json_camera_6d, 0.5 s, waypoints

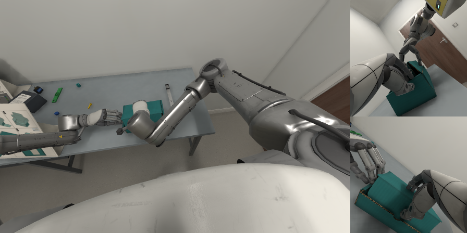R -178 -8 638, -7 29 95, -26 -93 26, 63, tips 12 10 134, 25 89 135, 6 90 135, -11 84 131. L -303 28 655, 73 19 66, -64 53 55, 12, tips 16 -37 134, 25 -65 136, 6 -64 135, -11 -66 131. Base. Head -13 58. Camera 649, 0 -53 -85
{"right": {"position": [-0.178, -0.008, 0.638], "rotation": [-0.964, 0.227, -0.140, -0.257, -0.929, 0.265], "gripper": 0.063, "thumb": [0.012, 0.010, 0.134], "index": [0.025, 0.089, 0.135], "middle": [0.006, 0.090, 0.135], "ring": [-0.011, 0.084, 0.131]}, "left": {"position": [-0.303, 0.028, 0.655], "rotation": [0.246, 0.824, -0.510, -0.640, 0.534, 0.552], "gripper": 0.012, "thumb": [0.016, -0.037, 0.134], "index": [0.025, -0.065, 0.136], "middle": [0.006, -0.064, 0.135], "ring": [-0.011, -0.066, 0.131]}, "base": [0.000, 0.000, 0.000], "head": [-0.234, 1.008]}

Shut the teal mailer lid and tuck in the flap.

{"right": {"position": [-0.179, -0.006, 0.640], "rotation": [-0.964, 0.223, -0.142, -0.264, -0.793, 0.548], "gripper": 0.051, "thumb": [0.012, 0.018, 0.133], "index": [0.025, 0.085, 0.135], "middle": [0.006, 0.086, 0.135], "ring": [-0.011, 0.082, 0.131]}, "left": {"position": [-0.303, 0.031, 0.661], "rotation": [0.249, 0.819, -0.516, -0.650, 0.537, 0.538], "gripper": 0.000, "thumb": [0.016, -0.037, 0.134], "index": [0.025, -0.065, 0.136], "middle": [0.006, -0.051, 0.130], "ring": [-0.011, -0.066, 0.131]}, "base": [0.000, 0.000, 0.000], "head": [-0.234, 1.008]}
